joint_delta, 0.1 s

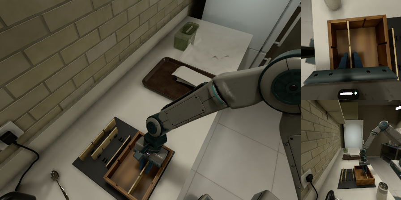R joints 19 43 32 113 5 34 -106, 500 132 55, -12 39 -91, 96 29 0, 18. Torso joints 580. Camera 340 254 734, 46 -41 -78, -65 -76 1

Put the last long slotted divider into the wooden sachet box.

R507468512492507538509500
